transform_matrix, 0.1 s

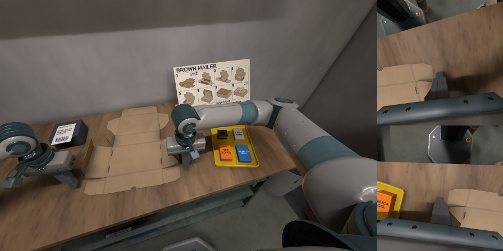R 438 -84 903, 0 0 -100, 7 100 0, 0. L 467 346 903, 0 0 -100, 7 100 0, 0. Base. Head -14 46. Camera 133 -18 1460, 67 -17 -72, -24 -97 0
right matrix: -0.998 0.067 0.000 0.438 0.067 0.998 -0.002 -0.084 0.000 -0.002 -1.000 0.903; gripper: 0.000
left matrix: -0.998 0.067 -0.003 0.467 0.067 0.998 0.000 0.346 0.003 0.000 -1.000 0.903; gripper: 0.000
base: 0.000 0.000 0.000
head: -0.243 0.803

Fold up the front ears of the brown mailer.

right matrix: -0.998 0.067 0.000 0.439 0.067 0.998 -0.001 -0.078 0.000 -0.001 -1.000 0.885
left matrix: -0.998 0.067 -0.003 0.469 0.067 0.998 0.000 0.343 0.003 0.000 -1.000 0.887
head: -0.244 0.801
